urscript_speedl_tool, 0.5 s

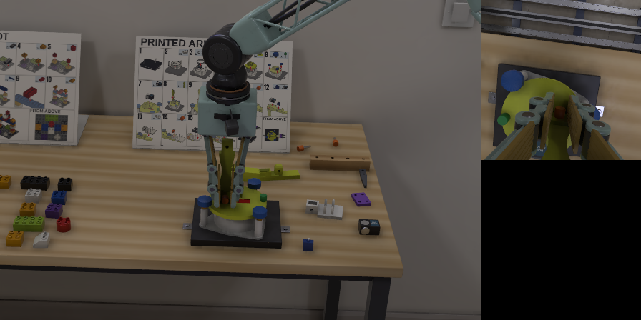R 0 905 1493, 0 100 0, -100 0 1, 21. Base. Camera 1813, 2 48 88, 100 -4 0

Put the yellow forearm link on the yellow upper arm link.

speedl(in_tool([-0.001, 0.000, -0.072, 0.00, 0.00, 0.00]), a=5)
rq_move(224)
set_base([0.000, 0.000, 0.000])
